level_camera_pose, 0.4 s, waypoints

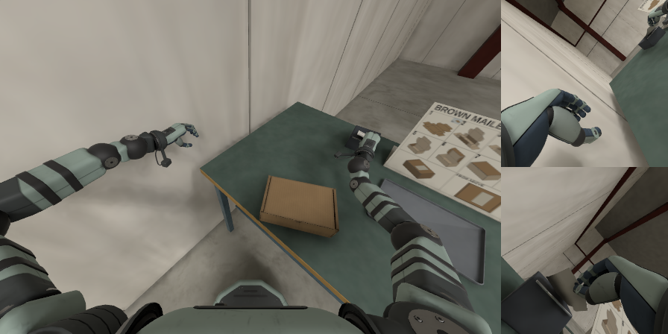R 514 488 569, 52 52 68, 31 -85 42, 0, tips 13 35 103, 18 44 105, 3 42 105, -10 36 100. L -222 424 489, 33 83 45, -48 56 -67, 30, tips 13 -18 104, 17 -61 106, 3 -61 105, -10 -61 102. Base. Head 0 50. Camera 1469, 0 77 64, 100 0 0
R628622392552552568531415542000t500500500i500500500m500500500r500500500 L445606372533583545452556433030t500500500i500500500m500500500r500500500 B500500500 E500500

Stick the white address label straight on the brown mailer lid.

R622604384552552568531415542000t500512495i499493497m501496498r500501501 Lm500501500 E499500
